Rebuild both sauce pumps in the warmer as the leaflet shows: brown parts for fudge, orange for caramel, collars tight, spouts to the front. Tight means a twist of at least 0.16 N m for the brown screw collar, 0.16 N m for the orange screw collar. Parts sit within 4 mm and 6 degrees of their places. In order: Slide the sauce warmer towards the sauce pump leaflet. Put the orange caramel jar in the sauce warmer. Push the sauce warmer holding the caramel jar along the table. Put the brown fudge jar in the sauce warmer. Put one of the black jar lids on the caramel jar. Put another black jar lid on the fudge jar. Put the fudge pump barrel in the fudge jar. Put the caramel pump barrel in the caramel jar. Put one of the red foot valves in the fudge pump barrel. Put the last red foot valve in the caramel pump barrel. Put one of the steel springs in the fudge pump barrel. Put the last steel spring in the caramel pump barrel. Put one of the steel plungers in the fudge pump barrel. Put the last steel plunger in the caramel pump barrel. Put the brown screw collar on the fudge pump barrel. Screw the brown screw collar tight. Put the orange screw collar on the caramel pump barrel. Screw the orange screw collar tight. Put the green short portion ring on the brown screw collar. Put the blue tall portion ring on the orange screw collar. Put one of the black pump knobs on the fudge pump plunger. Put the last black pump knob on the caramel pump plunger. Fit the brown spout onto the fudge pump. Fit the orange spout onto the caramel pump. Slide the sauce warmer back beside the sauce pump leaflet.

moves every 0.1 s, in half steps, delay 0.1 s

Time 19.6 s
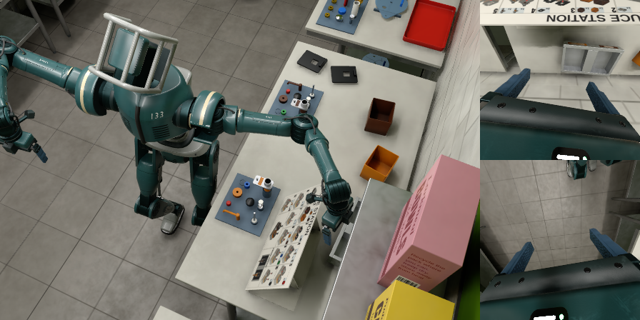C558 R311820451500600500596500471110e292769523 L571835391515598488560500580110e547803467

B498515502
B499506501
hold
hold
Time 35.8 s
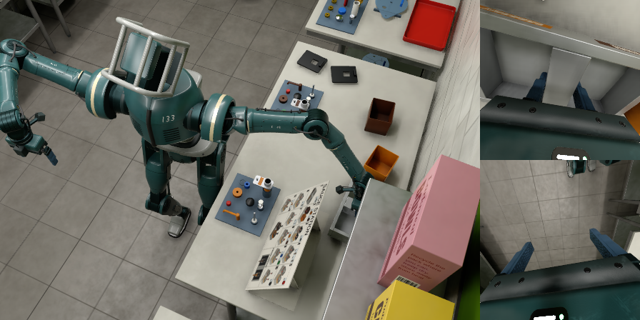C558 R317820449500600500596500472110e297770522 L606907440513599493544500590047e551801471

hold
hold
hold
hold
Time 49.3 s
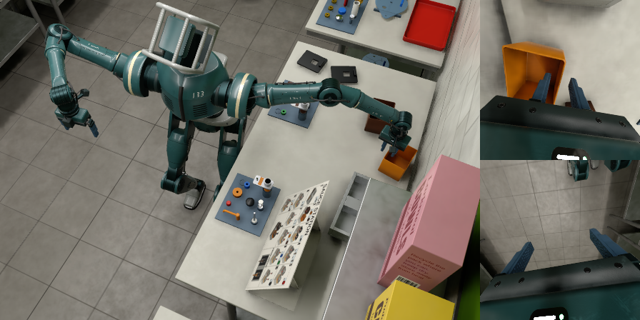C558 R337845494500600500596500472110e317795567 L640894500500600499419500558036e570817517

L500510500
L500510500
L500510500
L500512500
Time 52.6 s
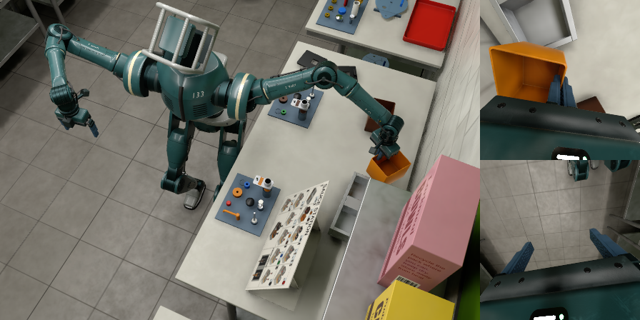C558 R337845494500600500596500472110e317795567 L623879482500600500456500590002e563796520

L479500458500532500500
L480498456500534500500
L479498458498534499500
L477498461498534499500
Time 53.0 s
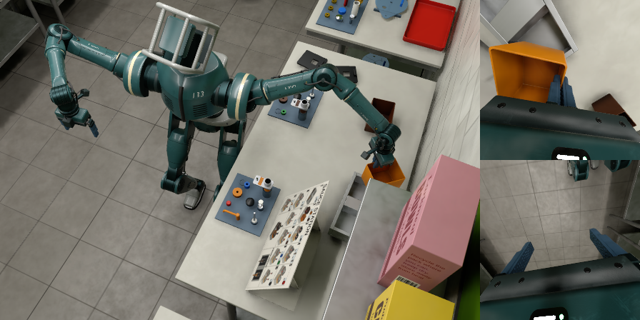C558 R337845494500600500596500472110e317795567 L618879473500600500480500598002e564797518

L479498462500534500500
L479500458500534500500
L479500458500532500500
L478500460500532500500
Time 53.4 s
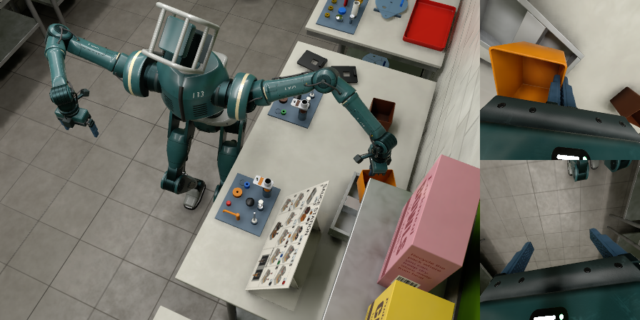C558 R337845494500600500596500472110e317795567 L613878464500600501506499600002e564798515

L478500460497534501500
L476500459497532501500
L469500446500528500500
L460500433500524500500
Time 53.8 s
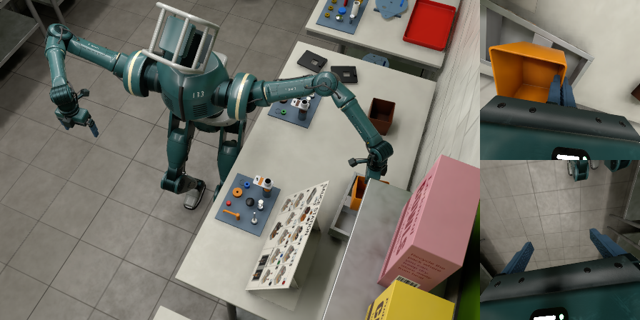C558 R337845495500600500596500472110e317795567 L608879454500600500530500595002e564801511

L458502427500522500500
L463504432498520499500e498520461
L472504450498514499500
L481500468499508502500
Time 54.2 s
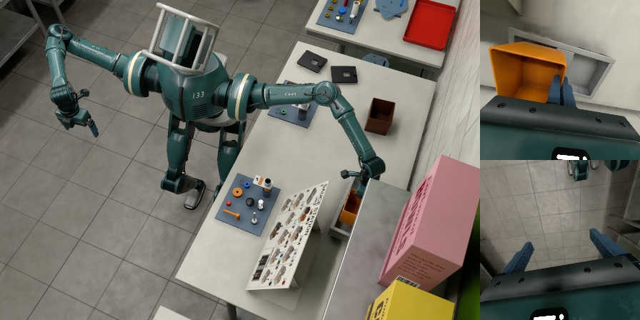C558 R337845494500600500596500472110e317795567 L600880440500600501543499590002e564805503

L490498484499504502500
hold
L500500500
hold
hold
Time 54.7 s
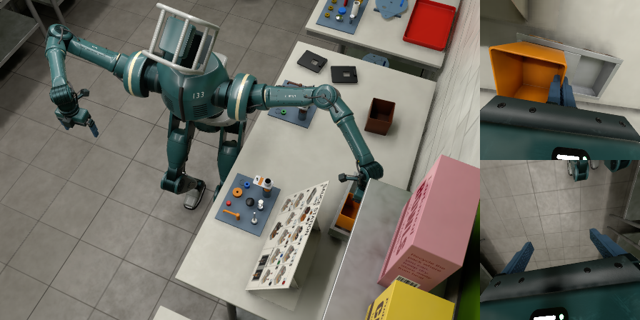C558 R337845494500600500596500472110e317795567 L598880438500600501545500589002e564806502

L501504498
L501508498
L501510498
L502510496
L502510496
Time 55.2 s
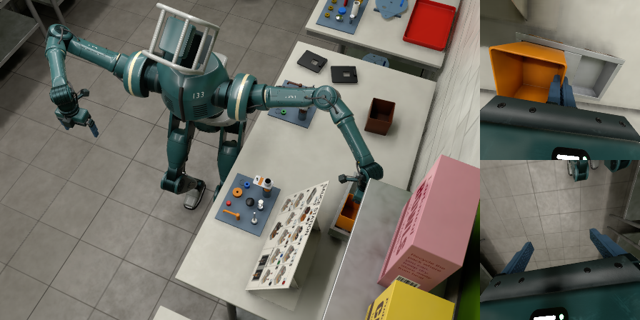C558 R337845494500600500596500472110e317795567 L599881438500600501545500589002e564807502

L501510498
L500510500
L500510500
L500510500
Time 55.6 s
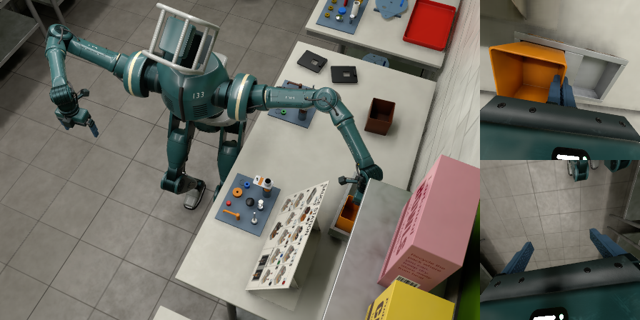C558 R337845494500600500596500472110e317795567 L599884437500600501545500589002e565809501

L500510500
L500510500
L500510500
L500510500
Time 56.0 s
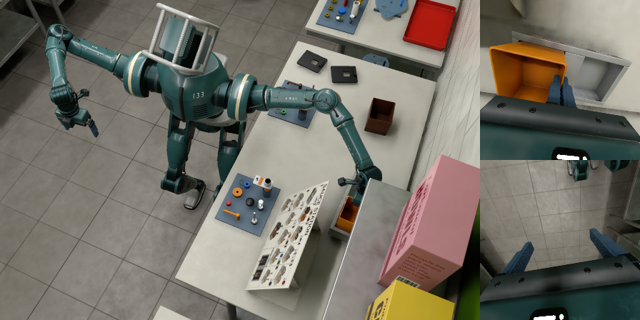C558 R337845494500600500596500472110e317795567 L599886437500600501545500589002e565810501

L500510500
L500508500
L502508501
L500510500
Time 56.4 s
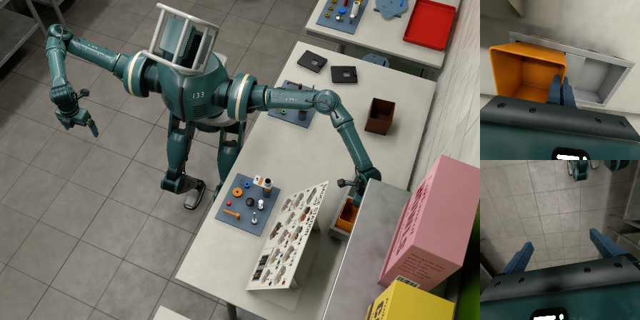C558 R337845494500600500596500472110e317795567 L599889437500600501545500589002e565811501

L500510500
L501510498
L501510498
L500510500
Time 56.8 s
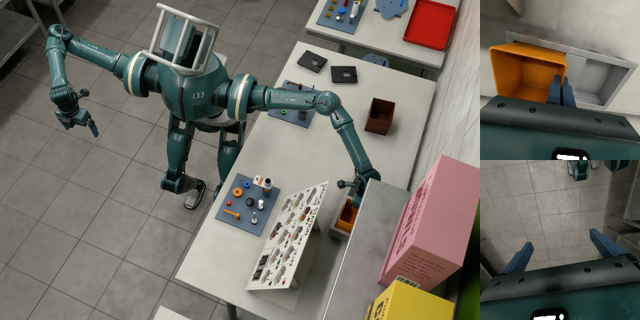C558 R337845494500600500596500472110e317795567 L599891437500600501545500589002e566813500

L500510500
L498510499
L500510500
L500510500
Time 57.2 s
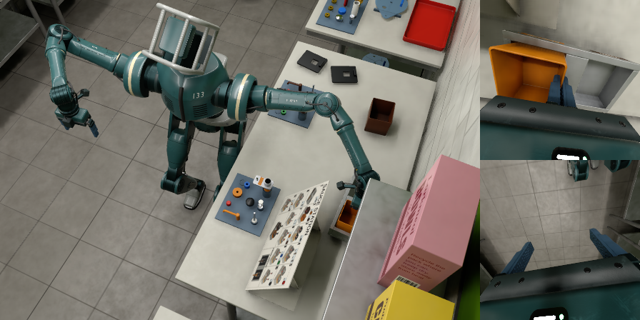C558 R337845494500600500596500472110e317795567 L599894437500600501545500589002e566814500

L500510500
L500510500
L500510500
L500512500
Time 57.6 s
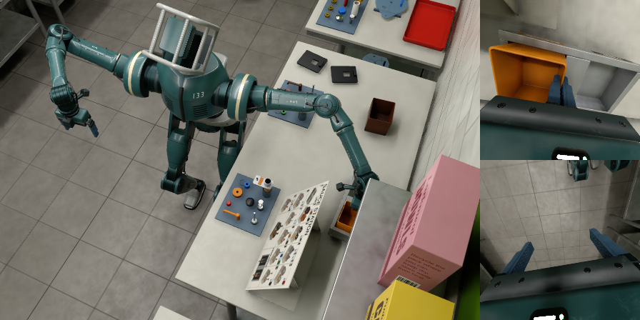C558 R337845494500600500596499472110e317795567 L599896437499600500545500589002e566815500

L500518500
L500500500
hold
hold
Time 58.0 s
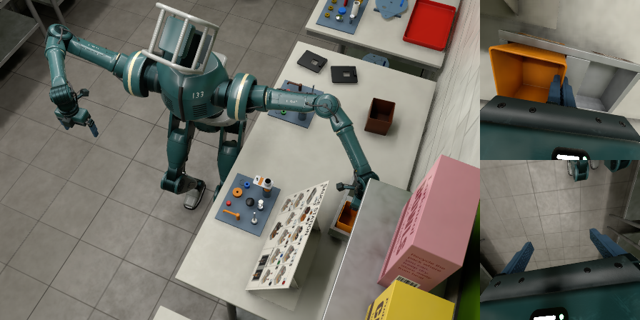C558 R337845494500600500596500472110e317795567 L599896437499600500545500589002e566815500

hold
hold
hold
L500502500500500500527
